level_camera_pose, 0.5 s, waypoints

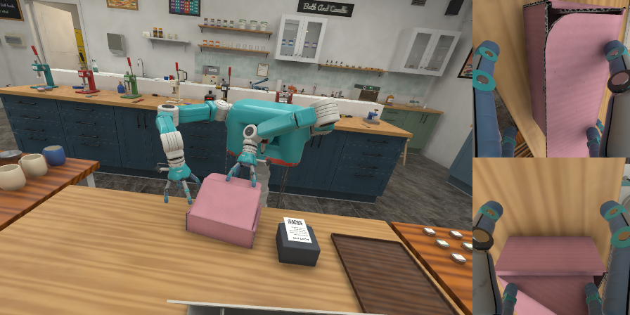R -158 488 695, 21 98 -5, 85 -15 51, 125, tips 0 -70 124, 70 0 123, 0 69 124, -70 0 124. L 68 451 751, -15 82 -55, 54 -40 -74, 126, tips 0 73 123, 73 0 123, 0 -72 123, -73 0 123. Base. Camera 1387, 4 41 91, 100 -9 0
R460622424521598495585485551125t500500500i500500500m500500500r500500500 L517613438485582445554460426126t500500500i500500500m500500500r500500500 B500500500

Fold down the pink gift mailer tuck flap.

R461624423521598495585485551125 L517613438485582445553460426126t500499501m500499500
